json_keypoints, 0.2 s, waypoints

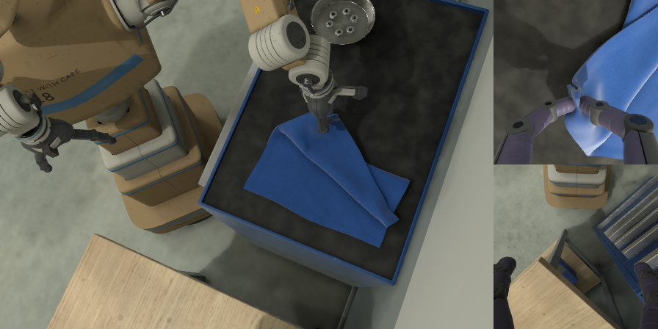R 284 4 1120, 0 0 -100, 0 100 0, 126, tips 0 -74 146, 0 74 147. L 398 522 1042, 8 14 -99, 85 -52 0, 1, tips 0 10 143, 0 -7 142. Camera 715 351 1947, -30 -3 -95, 37 92 -15
{"right": {"points": [284.3, 4.7, 1240.3, 284.1, -68.7, 1120.5, 284.0, 77.4, 1120.2], "thumb": [0.0, -74.4, 146.1], "index": [0.0, 73.6, 146.7]}, "left": {"points": [387.6, 505.1, 1160.7, 406.5, 516.3, 1042.3, 388.6, 527.3, 1042.3], "thumb": [0.0, 10.4, 143.1], "index": [0.0, -7.2, 142.4]}}

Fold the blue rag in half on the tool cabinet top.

{"right": {"points": [284.4, 5.1, 1240.1, 284.5, -68.1, 1120.1, 284.3, 78.0, 1120.0]}, "left": {"points": [397.1, 480.1, 1188.9, 417.2, 484.9, 1070.3, 403.9, 499.9, 1070.4], "thumb": [0.0, -13.8, 129.0], "index": [0.0, 24.9, 121.2]}}
